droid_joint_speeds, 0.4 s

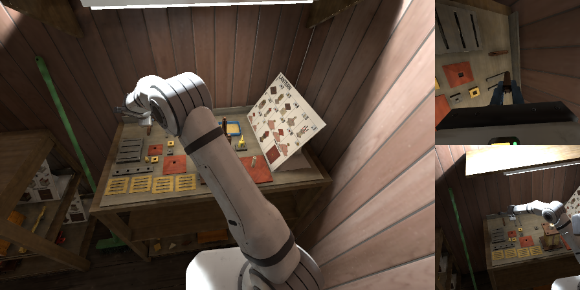R joints -36 45 79 -50 29 -17, 726 382 179, 67 3 -74, 74 2 67, 15. Torso joints 530. Head -6 46. Camera 4 142 722, 69 -7 -72, -10 -100 0

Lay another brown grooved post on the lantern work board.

[0.00, 0.47, -0.49, -0.67, -0.04, 0.59, 0.89, 0.000, 0.00, 0.00]
